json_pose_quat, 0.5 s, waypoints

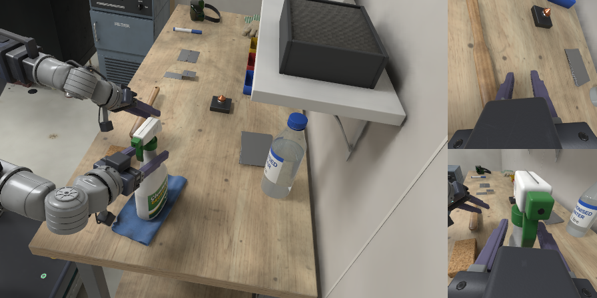R 675 -79 188, 31 92 -24, 95 -32 0, 48. L 599 169 87, 54 52 -66, 82 -15 55, 28. Camera 837 -596 714, -1 73 -68, 99 12 12
{"right": {"position": [0.675, -0.079, 0.188], "rotation": [0.360, -0.640, -0.456, -0.502], "gripper": 0.048}, "left": {"position": [0.599, 0.169, 0.087], "rotation": [0.008, 0.638, 0.651, 0.411], "gripper": 0.028}}

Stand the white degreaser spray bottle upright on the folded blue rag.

{"right": {"position": [0.649, -0.150, 0.186], "rotation": [0.357, -0.643, -0.459, -0.498]}}
